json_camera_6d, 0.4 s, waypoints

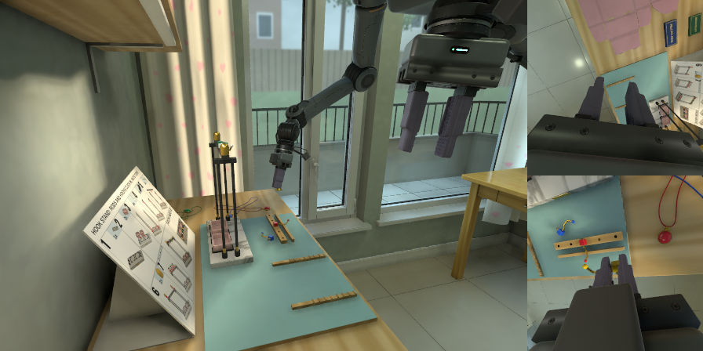R 50 36 1018, -21 98 0, -24 -5 97, 13. L 208 -40 343, -13 96 24, -96 -18 21, 34. Base. Camera 472, -2 -95 -30
{"right": {"position": [0.050, 0.036, 1.018], "rotation": [-0.947, -0.207, -0.247, -0.241, -0.055, 0.969], "gripper": 0.013}, "left": {"position": [0.208, -0.040, 0.343], "rotation": [-0.242, 0.203, -0.949, -0.962, -0.180, 0.207], "gripper": 0.034}, "base": [0.000, 0.000, 0.000]}

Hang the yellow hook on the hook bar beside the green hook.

{"right": {"position": [0.002, -0.037, 0.948], "rotation": [-0.739, -0.575, -0.352, -0.398, -0.048, 0.916], "gripper": 0.007}, "left": {"position": [0.208, -0.040, 0.343], "rotation": [-0.242, 0.202, -0.949, -0.962, -0.180, 0.207], "gripper": 0.034}, "base": [0.000, 0.000, 0.000]}
